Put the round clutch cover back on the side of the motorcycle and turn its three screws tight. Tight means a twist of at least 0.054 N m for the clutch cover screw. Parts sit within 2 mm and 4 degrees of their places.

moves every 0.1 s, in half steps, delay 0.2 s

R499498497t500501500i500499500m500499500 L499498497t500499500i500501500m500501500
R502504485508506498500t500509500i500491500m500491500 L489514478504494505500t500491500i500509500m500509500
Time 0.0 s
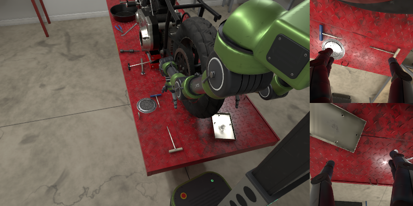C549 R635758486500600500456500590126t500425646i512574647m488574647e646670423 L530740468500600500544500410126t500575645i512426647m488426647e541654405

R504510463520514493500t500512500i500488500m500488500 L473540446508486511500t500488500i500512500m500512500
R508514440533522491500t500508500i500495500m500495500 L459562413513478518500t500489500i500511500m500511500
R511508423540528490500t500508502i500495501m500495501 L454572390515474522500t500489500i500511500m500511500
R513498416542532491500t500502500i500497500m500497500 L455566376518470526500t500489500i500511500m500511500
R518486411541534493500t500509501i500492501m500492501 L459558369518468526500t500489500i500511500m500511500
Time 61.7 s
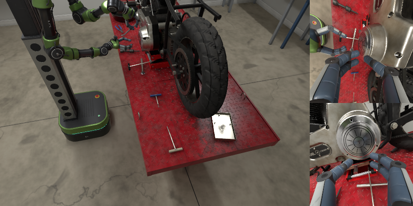C549 R456730605597509525522522405040t500471646i512528647m488528646e346693524 L467693602526594522592469522010t500514645i512487646m488487646e368685622

hold
hold
hold
hold
hold
hold
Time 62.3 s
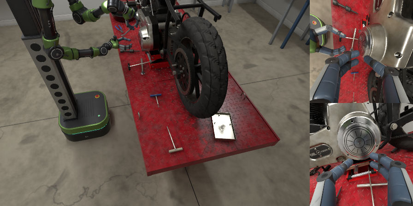C549 R456730605597509525522522405040t500471646i512528647m488528646e345693524 L468693602526594522592469522010t500514645i512487646m488487646e368685622

hold
R496498503
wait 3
R468478505500484496500t500503500i500497500m500497501 L473526531495496504500t500504500i500495500m500495500
R438460509502470492500t500506499i500495499m500496500 L450552561492492509500t500511500i500488500m500488500
R409454511498456495500t500503500i500497500m500497500 L426576587490488513500
R396464513494450499500t500507498i500494498m500494498 L414584596488486516500t500507500
R392486508484450507500t500499500i500501500m500499500 L409588598488484516500i500497500
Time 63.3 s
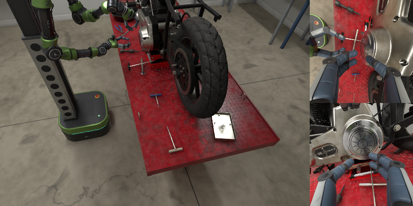C549 R449726606593506535533522408032t500475645i512524646m488525647e341692521 L462699609522595520593473526027t500523645i512478646m488479646e363688627

R395506503477454512500i500501500m500501500 L405588596488484518500
R400526494470460517500m500502501 L402588594488484518500
R404540487465464522500 L397586589485482519500
R412550473460472526500 L390584585485482519500
R418556463458478527500 L384580580484480521500
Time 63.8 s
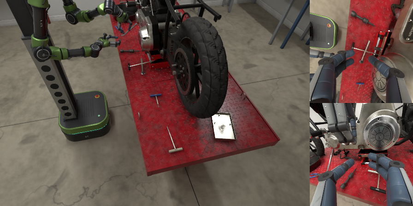C549 R431726607580517558556514418032t500475645i512524646m488524646e331689516 L446715625511598514592485536033t500525645i512476647m488475647e350693636

R424558451455484527500 L379576577484480521500
R431560443454488529500 L378572571482478520500
R439558436454494529500 L372572566481476522500
R446558429454498529500 L368570556479474521500
R453554421452504528500 L361566548478474522500
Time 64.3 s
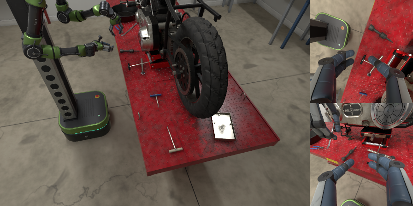C549 R416737600566546559565503424033t500475645i512524646m488524647e320684513 L424730639497600503587501549033t500525645i512476647m488475647e330695643

R456550416452506528500 L355560538478472522500
R460544409451510525500 L352552527477472524500
R460538404451514525500 L349544516476468523500
R462534401452518524500 L346536501473466524500
R464528397453520522500 L345528486473464524500
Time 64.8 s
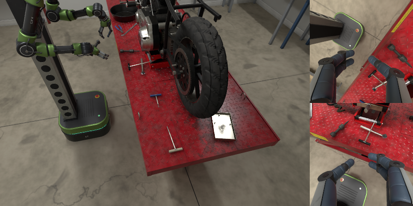C549 R407748584557573539564491424033t500475645i512524646m488524647e313680514 L397742647484598486576521562033t500525645i512476647m488475647e309692642

R463520394453522522500 L346520471471464523500
R466514394454524520500 L351514460470462525500
R468506393455526519500 L356506449470462525500
R474500391456528517500 L365496438468460524500
R473492393456530517500 L376482423469460522500
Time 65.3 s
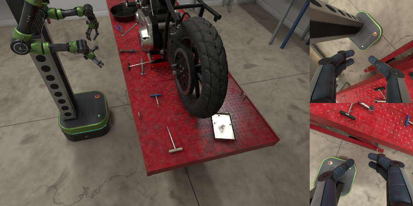C549 R400753563548587508556476421033t500475645i512524646m488524647e307676514 L368747643476590464555544571033t500525645i512476647m488475647e289685634

R472486395457532515500 L393472417470462520500
R471482397456534512500 L425476433478472515500
R473478398457534511500 L458484460
R474474399457536511500
R476466399458536509500
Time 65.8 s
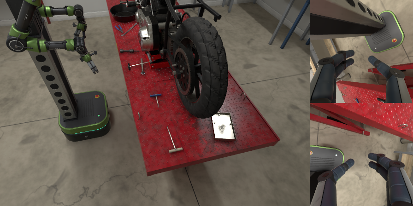C549 R394751542538589474543459420033t500474645i512524646m488524647e302674517 L347743629477578443531562572033t500525645i512476647m488475647e274674628

R476462404458538506500 L501500498499498502500
R475458413460536505500
R481468436470526504500
hold
hold
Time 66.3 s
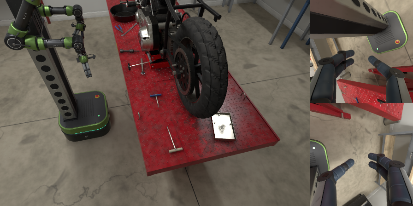C549 R389744522523579443526438426033t500474645i512524646m488524647e299672520 L346743627477577441529564571033t500525645i512476647m488475647e272672627

R500496496496502500500
hold
hold
hold
hold
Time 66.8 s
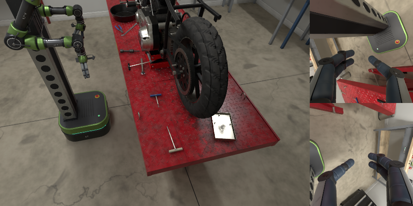C549 R388742520521576439524436427033t500474645i512524646m488524647e299672520 L346743627477577441529564571033t500525645i512476647m488475647e272672627

B499497502
B496493505
B493487508
R500502496 B490482511
B488476515
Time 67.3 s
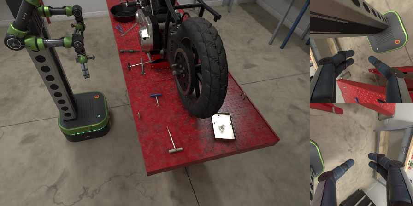C549 R388742519521576439525435428033t500474645i512524646m488524647e299672518 L345743626477577440528564572033t500525645i512476647m488475647e271672626

L500498496 B485470519
B483465522
B480461525
B478457528
B476452531
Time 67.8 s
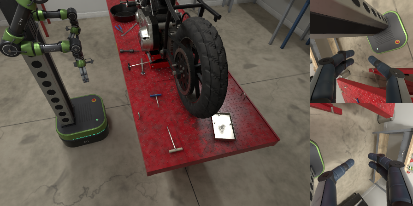C549 R389742507525576440529435429033t500474645i512524646m488524647e300672502 L339743611481577439523564573033t500525645i512476647m488475647e266672608

B474448533
B472444535
B471441537
B470438539
B469435541
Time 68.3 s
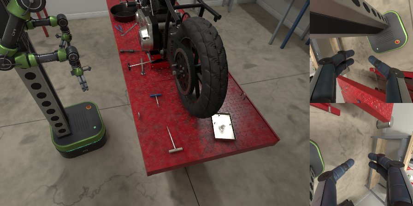C549 R392742486532576444537435433033t500474645i512524646m488524647e304672472 L330743584488577437515564575033t500525645i512476647m488475647e259672574

B468433543
B467432544
B466431544
B466430544
B466429544
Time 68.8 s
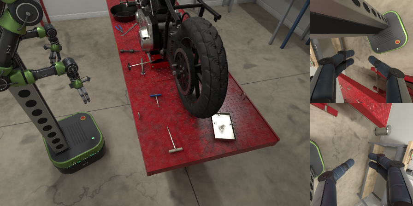C549 R399742460540576449547435440033t500474645i512524646m488524647e315672434 L324743547498577436503564577033t500525645i512476647m488475647e255672528

B466429544
B466430544
B467432544
B468433543
B469435541
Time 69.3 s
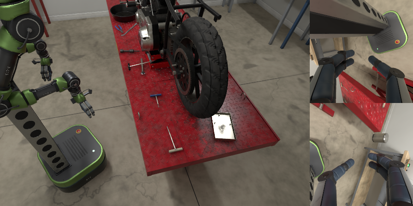C549 R412742433547576456556435448033t500474645i512524646m488524647e332672394 L324743508508577437491564577033t500525645i512476647m488475647e258672477

B470438539
B471441538
B472444536
B474447533
B476451531
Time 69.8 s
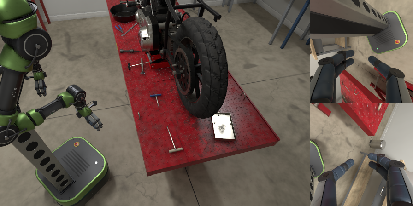C549 R427743412553576463563436456033t500474645i512524646m488524647e354672361 L329743473517577439480564574033t500525645i512476647m488475647e268672433

B478455528
B480460525
B482465522
B485471520
B487476516
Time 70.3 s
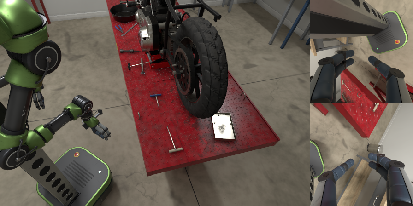C549 R440743396557577470567436463033t500474645i512524646m488524647e375672336 L336743446523577441472564572033t500525645i512476647m488475647e282672396

B490481512
B493486509
B496492506
B497496503
B496495506
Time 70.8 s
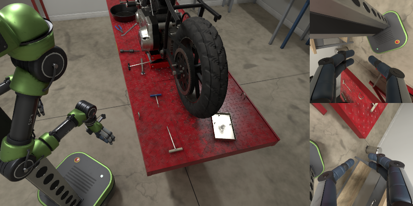C549 R445743391558576472569436466033t500474645i512524646m488524647e383672328 L339743437526577442469564571033t500525645i512476647m488475647e287672385

B491489513
B485482523
B478475532
B473468541
B468461549
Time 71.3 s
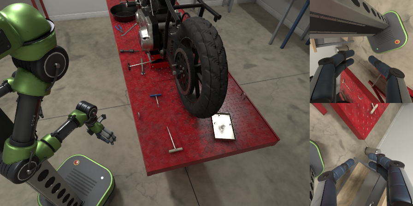C549 R448742390560576475570435471033t500474645i512524646m488524647e390672321 L339743429530577443465564568033t500525645i512476647m488475647e291672372

B465455555
B461451561
B459448565
B457445569
B456442571
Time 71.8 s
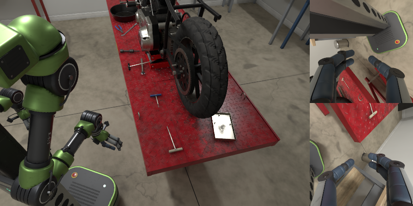C549 R457742381563576486574435483033t500474645i512524646m488524647e409672306 L343743400539577449453564561033t500525645i512476647m488475647e303672341

B454441573
B454442572
B456443571
B458445568
B460449564
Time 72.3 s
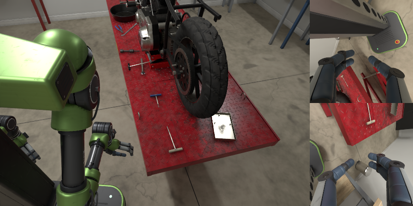C549 R475742372564576505576435504033t500474645i512524646m488524647e452672287 L360743359552577463438564546033t500525645i512476647m488475647e341672288

B462454559
B466458553
B471463546
B476470538
B481477530
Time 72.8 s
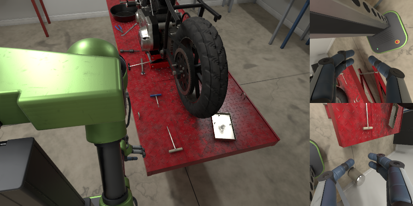C549 R489742370562576517574436520033t500474645i512524646m488524647e484672281 L379743333558577474430564533033t500525645i512476647m488475647e375672260

B486484521
B492491511
B497496503
B499494500
B498486499
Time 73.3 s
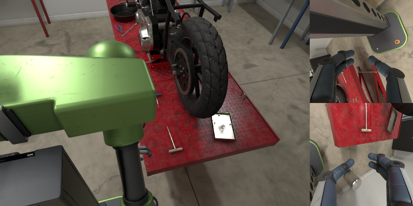C549 R493743369561577521572436525033t500474645i512524646m488524647e494672281 L386743326559577478428564528033t500525645i512476647m488475647e387673253

B496477500
B495468500
B493461500
B492454499
B491448499
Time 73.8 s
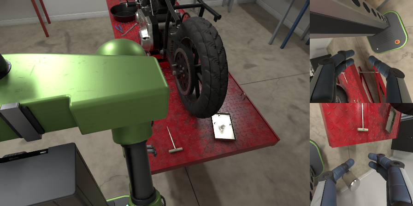C549 R503742371561576521572435525033t500474645i512524646m488524647e502672282 L396743328560577477428564528033t500525645i512476647m488475647e395672253

B491443500
B490438500
B489435500
B489432499
B488430499
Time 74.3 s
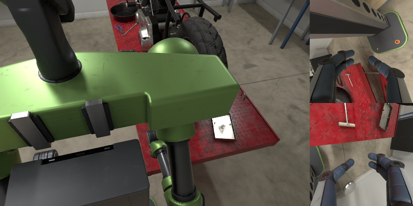C549 R536742374561576521572435525033t500474645i512524646m488524647e537672285 L428743331560577477428564528033t500525645i512476647m488475647e430672257

B488428499
B488428500
B489430500
B489432500
B489435499
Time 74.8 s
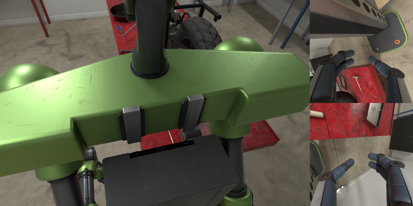C549 R573743377561576521572436524033t500474645i512524646m488524647e574672288 L466743334559577477428564528033t500525645i512476647m488475647e466672260

B490438499
B490443500
B491449500
B492455500
B494462500
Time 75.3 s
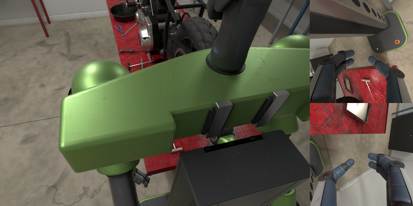C549 R602743379561577521573436524033t500474645i512524646m488524647e600672290 L495743337559577477428564528033t500525645i512476647m488475647e492672263

B495469500
B497477500
B498485500
B499493500
B499495500
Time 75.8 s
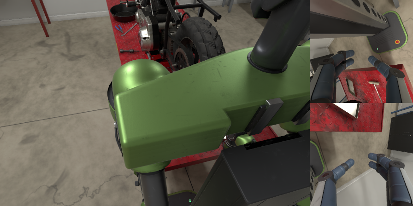C549 R619743381561577521573436524033t500474645i512524646m488524647e620672292 L512743338559577477428564528033t500525645i512476647m488475647e512672265

B500489500
B500479501
B499468502
B499459502
B499451502
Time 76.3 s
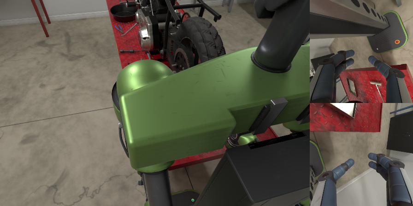C549 R623742382562576521572435524033t500474645i512524646m488524647e624672293 L516743339560577477429564528033t500525645i512476647m488475647e517672266

B499445503
B498440504
B498436504
B498433504
B499431504
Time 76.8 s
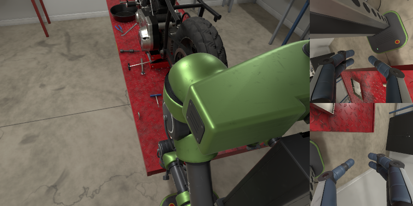C549 R653742390561576522572435525033t500474645i512524646m488524647e656672302 L547743346560577478428564527033t500525645i512476647m488475647e549672272

B499431504
B499431503
B498434503
B498438503
B499444504
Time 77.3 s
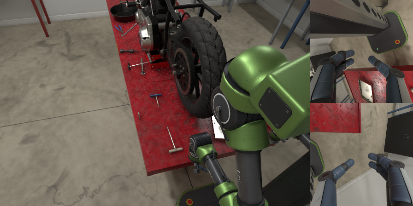C549 R684743399560576523572436526033t500474645i512524646m488524647e684672309 L578743354560577479428564526033t500525645i512476647m488475647e577672279

B499450503
B499457502
B499466502
B500475502
B499485501
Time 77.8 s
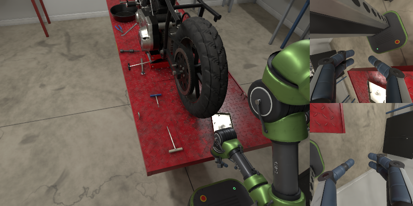C549 R709743406560577523572436527033t500474645i512524646m488524647e711672317 L603743360560577479427564526033t500525645i512476647m488475647e604672286

B500493500
hold
hold
hold
hold
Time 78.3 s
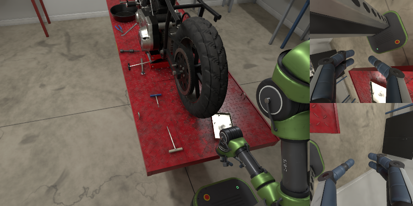C549 R714742408560576523571435527033t500474645i512524646m488524647e719672320 L608743361560577479427564525033t500525645i512476647m488475647e612672288

hold
hold
hold
hold
hold
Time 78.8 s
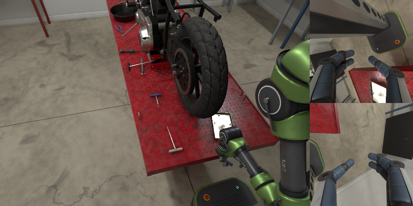C549 R714743408560576523571436527033t500474645i512524646m488524647e718672319 L608743361560577479427564525033t500525645i512476647m488475647e611672288

R499504502 L499504502
R500518500e500518500 L499516502e500518500
R500536500e500536500 L500536500e500536500
R500554500e500552500 L500554500e500552500
R499568502e499560502 L500570500e499560502
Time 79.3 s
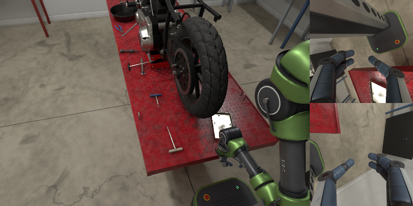C549 R714745408560576523571435527033t500474645i512524646m488524647e718674319 L608745361560577479427564526033t500525645i512476647m488475647e611674288

R499570502e499562502 L499570502e499560502
R499564502e499560502 L499566502e499560502
R500560500e500558500 L499560502e500558500
R500558500e500558500 L499556502e500558500
R500556500e500558500 L500554500e500558500
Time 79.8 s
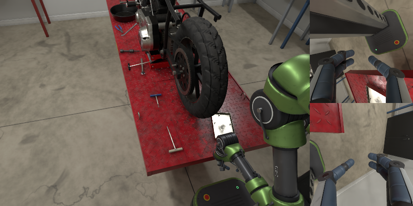C549 R714757408560576523571435527033t500474645i512524646m488524647e718685320 L608757361560577479427564525033t500525645i512476647m488475647e611685288

R500546500e501556498 L500544500e499556497
L500528500
hold
hold
hold
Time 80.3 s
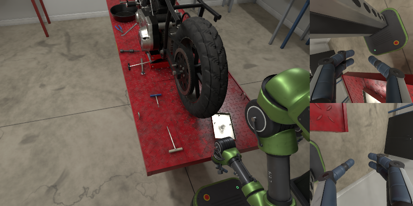C549 R714765408560576523571435527033t500474645i512524646m488524647e718693319 L608765361560577479427564526033t500525645i512476647m488475647e611694288

hold
R474516534504508509500
R447528566509516517500
R421536596511522525500
R406536606510526526500
R401532607509526528500
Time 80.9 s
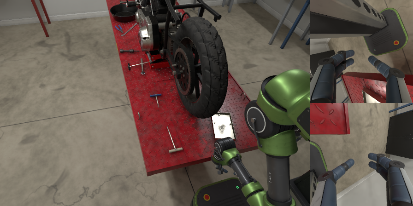C549 R711766411558578523574437524033t500474645i512524646m488524647e718697322 L608765361560577479427564526033t500525645i512476647m488475647e612695288

R395530606507526529500
R391526604507526529500
R387524604504526530500
R384522600504524530500
R383520599503524531500
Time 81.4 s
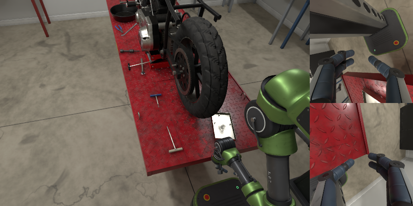C549 R692773431548586519587450507033t500474645i512524646m488524647e715709343 L608765361560577479427564525033t500525645i512476647m488475647e612695288

R381518594501524531500
R379516593500524530500
R378514587500522530500
R377512585497522530500
R374512581497522530500
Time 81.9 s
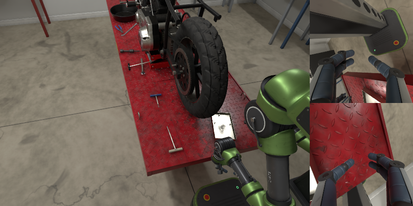C549 R670777449534593513594467491033t500474645i512524646m488524647e707716364 L608765361560577479427564525033t500525645i512476647m488475647e612695288

R371510579494522531500
R369508574494522531500
R369504571492522530500
R368502564492520530500
R376500557491520529500
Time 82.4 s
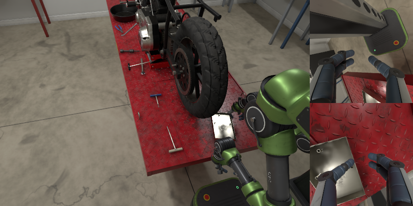C549 R645780464517598506596485478033t500474645i512524646m488524647e697717383 L608765362560577479427564525033t500525645i512476647m488475647e612695288

R410500539
R446500523497508514500
hold
hold
hold
